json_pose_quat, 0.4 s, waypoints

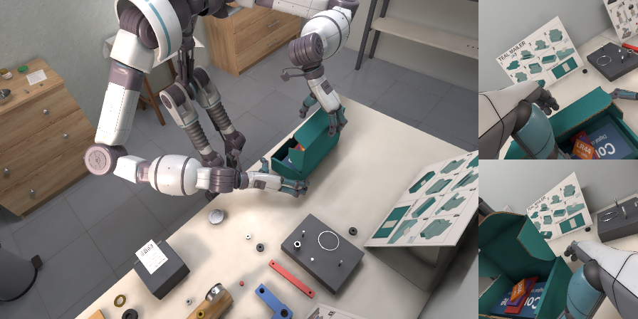R 598 -160 39, 2 89 -45, 100 -3 0, 119, tips 21 -39 134, 30 155 135, 5 155 136. L 636 -24 201, -14 0 -99, -99 4 14, 100, tips 21 2 153, 30 -118 155, 6 -118 155. Base. Camera 946 -709 907, -47 44 -77, 76 64 -10
{"right": {"position": [0.598, -0.160, 0.039], "rotation": [0.366, -0.610, -0.594, -0.375], "gripper": 0.119, "thumb": [0.021, -0.039, 0.134], "index": [0.030, 0.155, 0.135], "middle": [0.005, 0.155, 0.136]}, "left": {"position": [0.636, -0.024, 0.201], "rotation": [0.049, 0.693, -0.718, -0.048], "gripper": 0.100, "thumb": [0.021, 0.002, 0.153], "index": [0.030, -0.118, 0.155], "middle": [0.006, -0.118, 0.155]}, "base": [0.000, 0.000, 0.000]}

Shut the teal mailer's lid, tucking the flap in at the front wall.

{"right": {"position": [0.600, -0.141, 0.035], "rotation": [0.364, -0.613, -0.592, -0.377], "middle": [0.005, 0.155, 0.137]}, "left": {"position": [0.636, -0.024, 0.197], "rotation": [0.046, 0.693, -0.718, -0.046], "thumb": [0.022, 0.002, 0.153], "middle": [0.006, -0.119, 0.154]}}
